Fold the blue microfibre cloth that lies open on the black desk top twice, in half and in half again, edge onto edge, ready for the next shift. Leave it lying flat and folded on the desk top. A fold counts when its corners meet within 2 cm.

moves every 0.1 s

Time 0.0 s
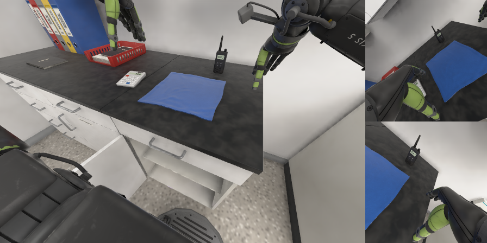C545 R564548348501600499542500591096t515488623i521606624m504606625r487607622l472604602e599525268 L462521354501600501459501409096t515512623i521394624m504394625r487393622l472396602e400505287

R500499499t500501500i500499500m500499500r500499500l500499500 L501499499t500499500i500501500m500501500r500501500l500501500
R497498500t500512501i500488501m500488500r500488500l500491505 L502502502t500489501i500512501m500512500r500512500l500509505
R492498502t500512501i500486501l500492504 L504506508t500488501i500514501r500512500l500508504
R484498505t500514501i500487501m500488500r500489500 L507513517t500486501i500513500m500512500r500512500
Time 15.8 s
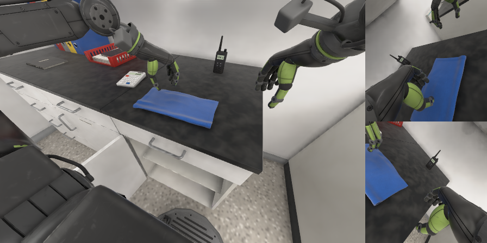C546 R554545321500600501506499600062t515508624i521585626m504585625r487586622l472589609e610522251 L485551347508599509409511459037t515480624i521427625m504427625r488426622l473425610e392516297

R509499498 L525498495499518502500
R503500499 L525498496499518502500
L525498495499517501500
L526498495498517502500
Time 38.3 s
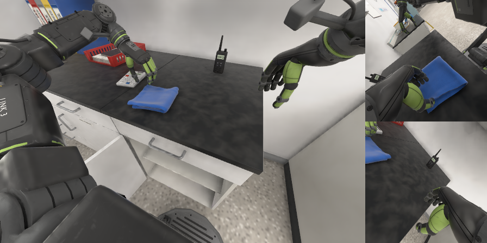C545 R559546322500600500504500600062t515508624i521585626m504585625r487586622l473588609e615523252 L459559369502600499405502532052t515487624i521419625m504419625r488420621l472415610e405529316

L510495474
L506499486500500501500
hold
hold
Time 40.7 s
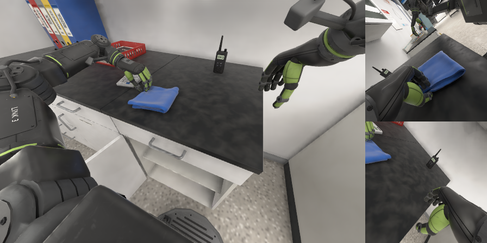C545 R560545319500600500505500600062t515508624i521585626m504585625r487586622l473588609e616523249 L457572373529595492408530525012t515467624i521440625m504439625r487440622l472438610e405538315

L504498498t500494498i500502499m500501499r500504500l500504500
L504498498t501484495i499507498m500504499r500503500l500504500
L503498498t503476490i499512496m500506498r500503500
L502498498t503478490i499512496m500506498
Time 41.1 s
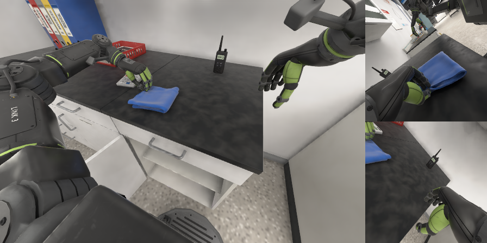C545 R559546322500600500504500600062t515508624i521585626m504585625r487586622l473588609e615523252 L457572375529596492408530524000t515457622i521443625m504443624r487445622l472443610e403538317

L501497498i499512495m500506498r500502500l500502500
L502493498500500501500i499512495
L504488498501500503500t502487494i500512495m501506498
L508480497502500505500i500513495r500501500l500501500
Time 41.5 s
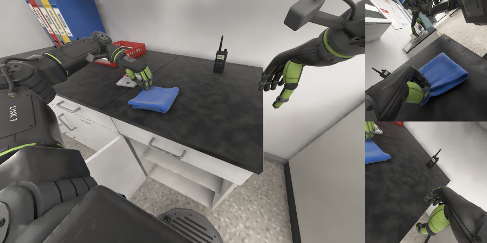C545 R559546322500600500504500600062t515508624i521585626m504585625r487586622l473588609e615523252 L457569375527596493407528524000t516450619i521444625m504446624r487446622l472445610e403537317

L512474495502500506500t502487494r500502500l500502500
L516472494502500507500i498514495m500504498
L519473494502500508500
L521475494502500507500t502487493m500505498r500501500
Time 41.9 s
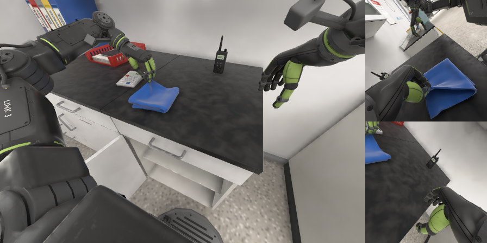C545 R559546322500600500504500600062t515508624i521585626m504585625r487586622l473588609e615523252 L463559374517599496405517525000t516450619i521444625m504446624r487448622l472446610e407530318

L521478493502500506500t503486493i499515494
L517484494501500505500l500501500
L512489496501500504500t503486493
L506494497r500501500
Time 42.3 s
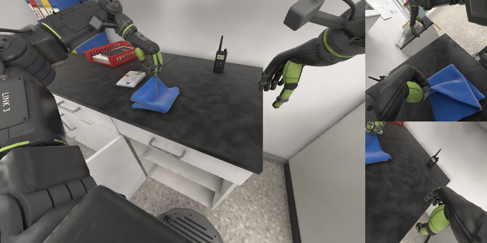C545 R558546322500600500504500600062t515508624i521585626m504585625r487586622l473588609e615523252 L470552372509600497404509525000t515450620i520444625m504447624r487449622l472447610e411525319

L502497498m501505498
hold
hold
hold
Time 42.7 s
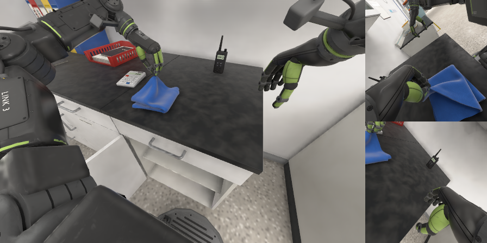C545 R558546322500600500504500600062t515508624i521585626m504585625r487586622l473588609e615523252 L471551372509600498404509525000t516450620i520444626m504447624r487450622l472447610e412524319

L494500500
L487502502
L482506503
L481511503
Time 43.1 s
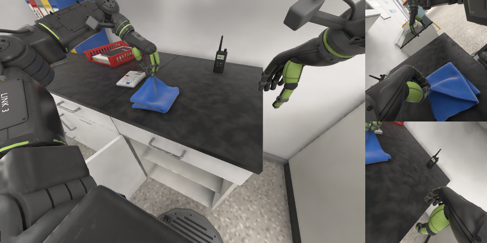C545 R558546322500600500504500600062t515508624i521585626m504585625r487586622l473588609e615523252 L467552372509600498404509525000t516450620i520444626m504447624r487450622l472447610e410526318

L481517502
L481520502
L484522501
L487523501
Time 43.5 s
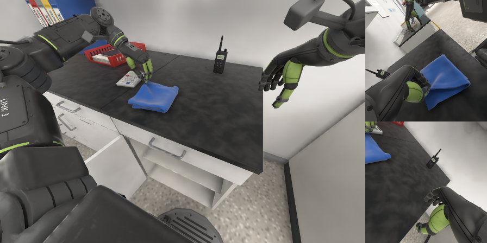C545 R558546322500600500504500600062t515508624i521585626m504585625r487586622l473588609e615523252 L458562374509600498404509525000t516450620i520444626m504447624r487450622l472447610e406530317

L491520501
L494515501
L497508500t502493497i500511496m500502499r500497500l500498500
Lt500506502i501502498m500497500r500493500l501495500
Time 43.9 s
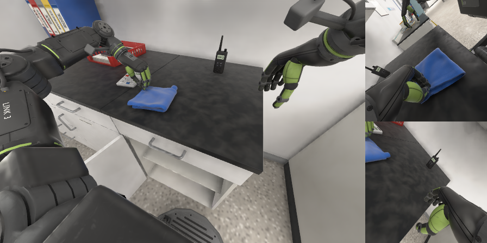C545 R559546322500600500504500600062t515508624i521585626m504585625r487586622l473588609e615523252 L455569375509600498404509525000t516450620i520444626m504447624r487449622l472447610e404533317

L501498498t499516504i501497499m500493501r500493500l500489500
Lt499518505i500496500m500492502r500492500l500492500
Lm500495501l500495500
L500498499t500509501i500494501m500494500r500492500l500494500
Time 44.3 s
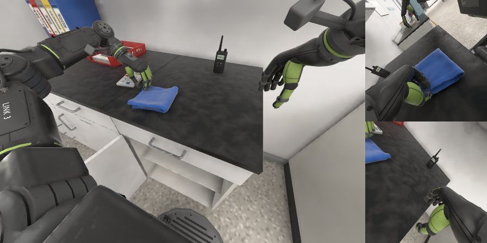C545 R559546322500600500504500600062t515508624i521585626m504585625r487586622l473588609e615523252 L455569375508600498404509525012t515467625i521440625m504439625r487440621l472438610e404533316

L499495499t500507500i500493500m500493500r500492500l500493500
L498492500500500499500t500504500i500496500m500496500r500496500l500496500
L499489500499500496500t500507500i500492500m500493500r500493500l500493500
L501488498498500493500i500494500
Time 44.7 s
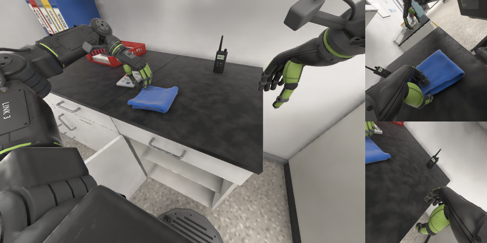C545 R559546322500600500504500600062t515508624i521585626m504585625r487586622l473588609e615523252 L454567375510599497404510525023t515472625i521434625m504434625r487433621l472432610e404533317

L504489494498500492500
L506490491498500494500
L505493493499500497500
L502496497
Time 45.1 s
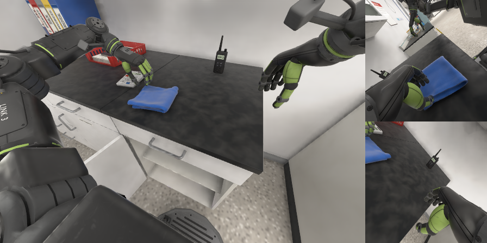C545 R559546322500600500504500600062t515508624i521585626m504585625r487586622l473588609e615523252 L456563373520598495405521525034t515477625i521428625m504428625r487428621l472426610e403534316

hold
hold
L497508503500500499500t501498500i500501500r500502500l500502500
L495517507500500498500t501493499i500503500m500501500
